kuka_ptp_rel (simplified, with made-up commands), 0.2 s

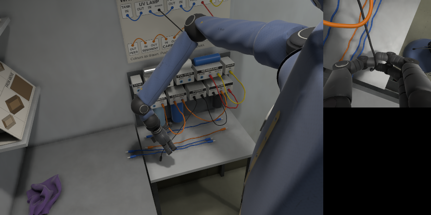R joints 82 42 -126 95 -67 -11 -2, 622 -420 827, -18 -26 -95, -83 55 0, 0, tips 0 -9 157, 15 4 159, -15 3 159. Torso joints 933. Base. Camera 152 473 1883, 38 -70 -61, -91 -41 -9

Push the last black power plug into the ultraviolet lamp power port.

PTP_REL {A1 -1.13, A2 1.88, A3 0.75, A4 3.07, A5 1.81, A6 -4.92, A7 -1.67}
SET_thumb({thumb_x 0.0, thumb_y 8.4, thumb_z -5.2})
SET_index({index_x 0.0, index_y -6.6, index_z -4.7})
SET_middle({middle_x 0.0, middle_y -7.2, middle_z -4.9})
SET_torso({t1 1.3})
